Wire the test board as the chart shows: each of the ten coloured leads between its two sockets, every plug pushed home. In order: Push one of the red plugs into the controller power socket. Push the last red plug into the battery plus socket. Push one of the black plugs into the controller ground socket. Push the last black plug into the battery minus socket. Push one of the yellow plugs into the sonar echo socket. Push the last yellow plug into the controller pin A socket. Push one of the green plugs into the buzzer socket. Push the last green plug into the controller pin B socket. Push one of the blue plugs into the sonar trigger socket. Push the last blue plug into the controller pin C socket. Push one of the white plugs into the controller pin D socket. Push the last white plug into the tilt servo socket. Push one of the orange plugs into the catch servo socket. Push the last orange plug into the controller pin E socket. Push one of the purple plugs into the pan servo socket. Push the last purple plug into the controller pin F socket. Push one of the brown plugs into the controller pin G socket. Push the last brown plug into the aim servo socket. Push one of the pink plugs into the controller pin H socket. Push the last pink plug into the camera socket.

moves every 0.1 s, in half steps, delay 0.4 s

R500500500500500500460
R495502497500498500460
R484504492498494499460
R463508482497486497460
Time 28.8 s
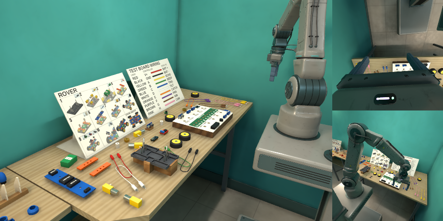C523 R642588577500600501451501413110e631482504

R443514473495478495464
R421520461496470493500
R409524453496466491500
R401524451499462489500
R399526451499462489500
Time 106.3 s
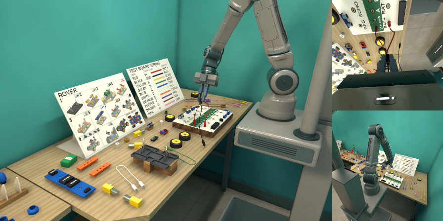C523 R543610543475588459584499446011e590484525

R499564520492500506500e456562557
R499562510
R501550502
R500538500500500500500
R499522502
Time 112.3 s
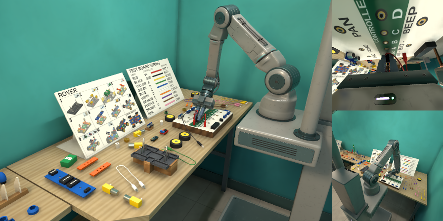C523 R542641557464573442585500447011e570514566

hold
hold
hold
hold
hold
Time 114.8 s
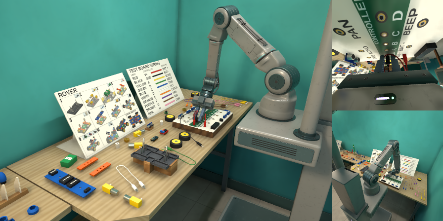C523 R542642557464574443585500447018e570515566

hold
hold
hold
hold
hold
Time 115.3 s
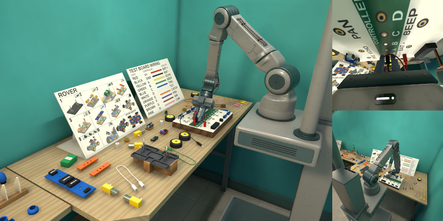C523 R542642557464574443585500447018e570515566

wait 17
R500496500
R500492500
R501492498
hold
R500500500
hold
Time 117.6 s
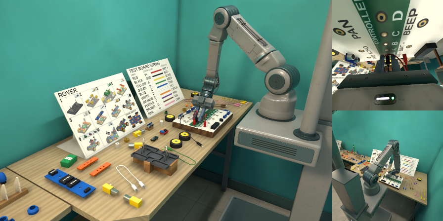C523 R542642557464574443585500447018e570514566

hold
hold
R500500500500502500491
R500500500500502500491
R500500500500502500494
R500500500500500500494
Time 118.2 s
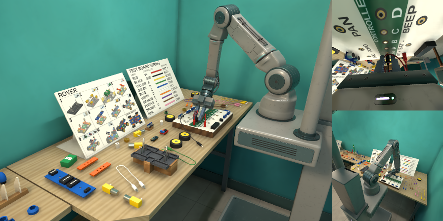C523 R542641557464574443585500447018e570514566

R500500500500500500495
hold
hold
hold
hold
hold
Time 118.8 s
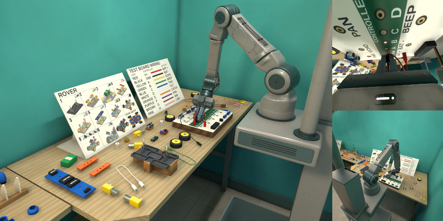C523 R542641557464574443584500446010e571514566

R500502500
R500506500
R500512500
R500516500
R500516500
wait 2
R500504500
R500502500
hold
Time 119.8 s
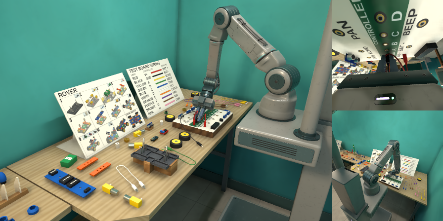C523 R542642557463573442584500446010e570515567

hold
R500502500500500500510
R500502500500500500508
hold
hold
hold
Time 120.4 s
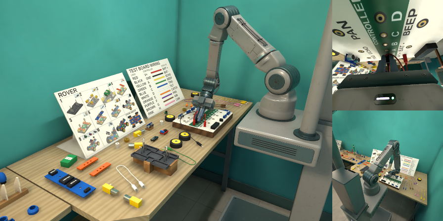C523 R542642557463573443584500446018e570515567

hold
hold
hold
hold
hold
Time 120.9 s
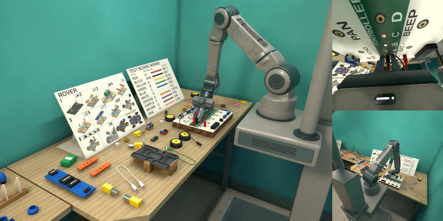C523 R542643557463573443584500446018e570515567

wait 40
R501496502
R505490505
R510478515
R517464523
R519456530502502499503
R518454527503506497503
R513458520507512496500
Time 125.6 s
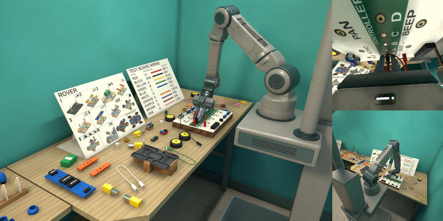C523 R543640558463573443584500446018e572514567

R510464509510518492500
R504472499513524489500
R502476494516528486500
R500478494517530484500
R500476492517532482500
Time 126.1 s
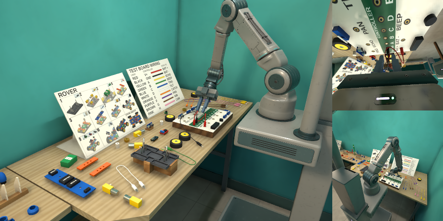C523 R547631564462576448581500441021e577506563

R500476492515532481500
R500478492515532481500
R500478492513530481500
R500478492512530478500
R500476492512532478500
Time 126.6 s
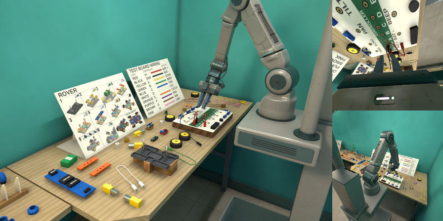C523 R547624562462587469563500422021e583494549

R500478492510532478500
R500478492508532477500
R500478492508532477500
R500478492508532477500
R501480490506532477500
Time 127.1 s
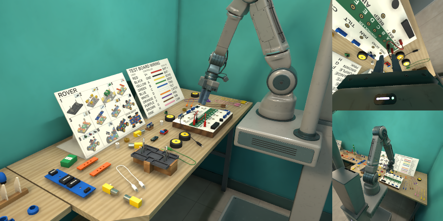C523 R547618560472595489539500408021e588486533

R501484488502532476500e477506444
R500490484502534478500
R501494480502534478500
R502498476500532475500
R502498476498532475500
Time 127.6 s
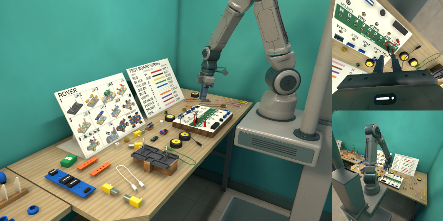C523 R548613557492600500510500400021e587485516

R500500475498532477500
R500500475495532478500
R502504476494532478500
R502506476494532478500
R502510478491532479500
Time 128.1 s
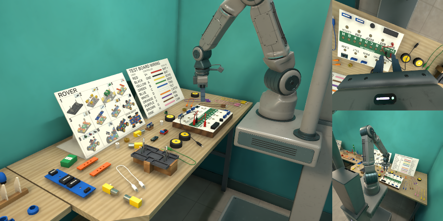C523 R548612552511599499484501401021e580488507

R501512480491532481500
R500516484489532480500e448538501
R500518484489532480500
R501520482487532480500
R501518482486532482500
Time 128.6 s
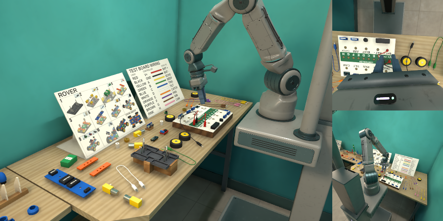C523 R548613546527595488457501410021e570494502

R500518484486532484500
R500518484485528486500
R499520487486524490500
R500518492491516494500
R502514494495510497500
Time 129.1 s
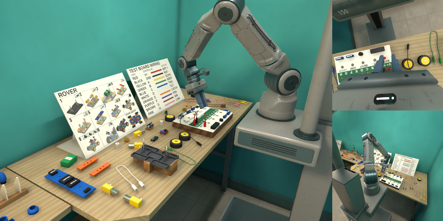C523 R548618541537587469434502425021e558504504

R501508496
hold
R500500500500500500500
hold
hold
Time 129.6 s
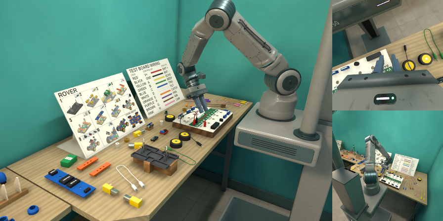C523 R548622538537582456423501437021e551510509

R501494498
R498490493
R493496480499500498500
R488508466497500497500e492510481
R482532450495500497500e481524476
R478550436495502497500e473536476
R477566430495502495500e467546477
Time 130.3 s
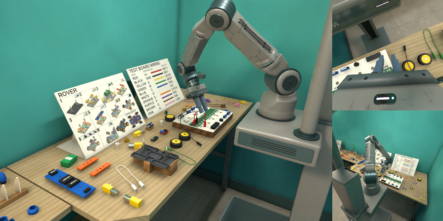C523 R548621537537581456423501437021e552509509

R477570430495502495500e465550476
R483570440495502497500e466552481
R489566454e471550486
R497556470498500499500
R500544484
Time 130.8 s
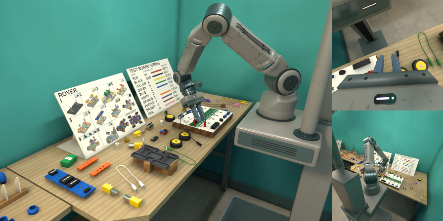C523 R544630525540578452422501437021e547516504

R502528494
R502516499
hold
hold
hold
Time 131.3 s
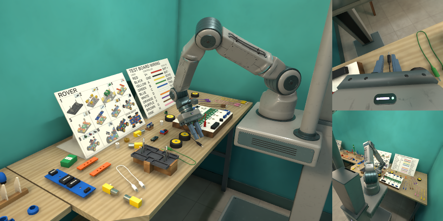C523 R541646514542576450422502437021e540528501

R500502500
R499506496501502502500
R500510494503502503500
R501510496
R501512498
R500512500
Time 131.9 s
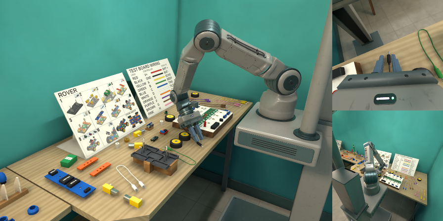C523 R541648514541576450422501438021e539529501

R500512500
R500510500
R500510500
R500510500
R500500500
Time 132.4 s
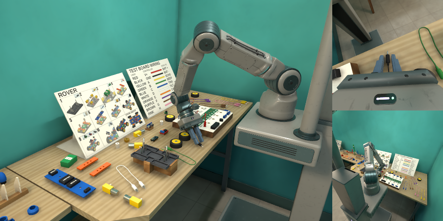C523 R541651513540577451421501438021e538530500

hold
hold
hold
hold
hold
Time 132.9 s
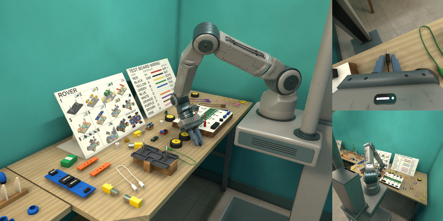C523 R541652513540577450421501438021e538532501

R500500500500500500479
hold
hold
hold
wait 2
R500498500
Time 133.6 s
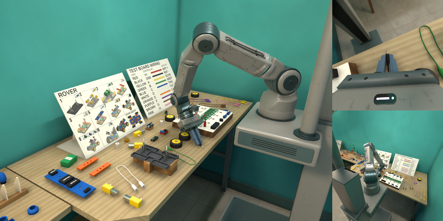C523 R541652513540577451421501438011e538531501

R500490500
R502478501501498502500
R501464502505490505500
R503458505509482506500
R502456509510474509500
R503460511511470511500
R505462514513466514500
R505464514512464516500e544454460
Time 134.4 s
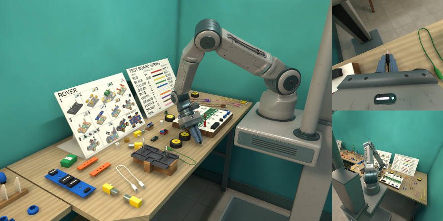C523 R541648513540579453423501436010e540527500

R505464512512464518500
R503464511512464518500
R503464511510464517500
R503464511508464519500
R503464513508464519500
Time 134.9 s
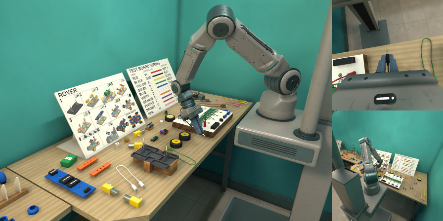C523 R542638516540587472442501419010e550515492

R505464512505464520500
R503464511505464520500
R503464511503464519500
R503464511503466519500
R504466509501466521500e561458520
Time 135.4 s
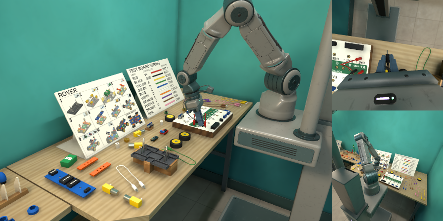C523 R543628519530595492473501404010e566500488

R503466511499464520500e561460527
R505468514497464520500
R506472518497464520500
R507480520494466521500
R510488525495464519500
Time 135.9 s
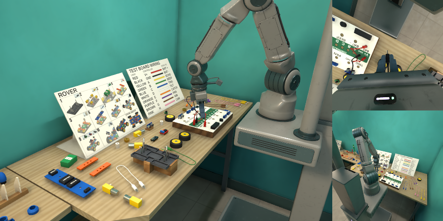C523 R544620521514599501501501400010e579491491

R512494532493464519500
R514498535491464518500
R514500533489466520500
R512500532489466520500
R512500532487464517500
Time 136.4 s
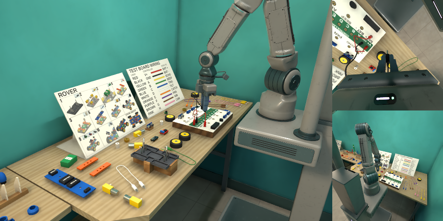C523 R545613526496600499532500405010e592483503

R514498535485464517500
R514498535486464515500
R514498533486464515500
R512500532484464514500e468514535
R512502532482464514500
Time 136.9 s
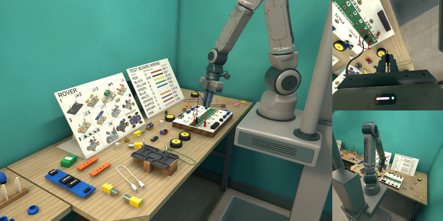C523 R549613535482597487559500419010e597481516

R514504533482464512500
R515506531480464511500
R513510530481464509500
R511516528481464508500
R512520526480466507500
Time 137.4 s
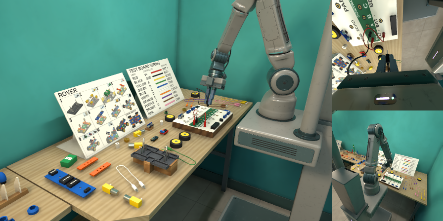C523 R552613543477592467581500442010e591484526

R512522526480466507500
R512524526480466505500
R510530523482470504500e471548565
R510538517485476502500e487546573
R507548512489484501500e500544572
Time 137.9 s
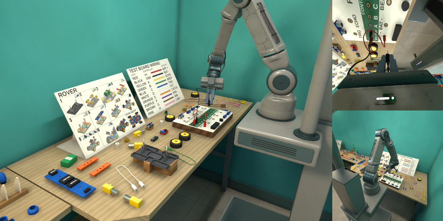C523 R556616551484583446595499470010e580492540

R506556508494490500500e502544565
R503554503e501538552
R499544502e502530540
R500528500e505518528
R500516500e508510519
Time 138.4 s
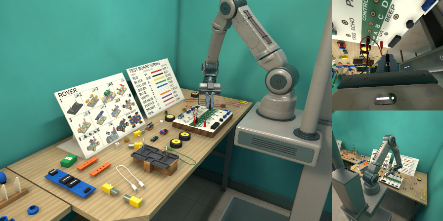C523 R558625556496574432600500494010e573504557

Re506504510
R500502500
hold
hold
hold
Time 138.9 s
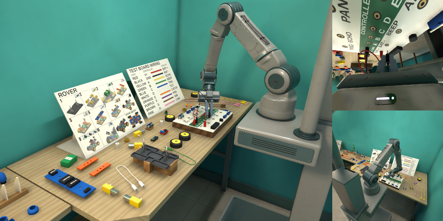C523 R558635557498573431600499496010e574511567

R500504500
R502510501
R501514502
R499512502
R500512500
R500512500
R500512500
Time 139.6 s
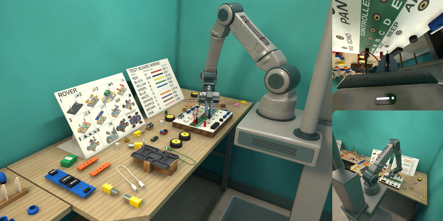C523 R558636557498573432600499496010e574512567

R500510500
R500510500
R501510498
R501508498
hold
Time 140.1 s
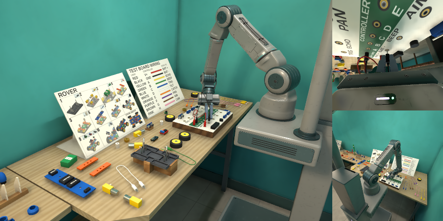C523 R558639557497573432600499496010e573514569

hold
hold
R502506499e506504508
R502510499e510508515
R502512499e512510518
R502514499e508510517
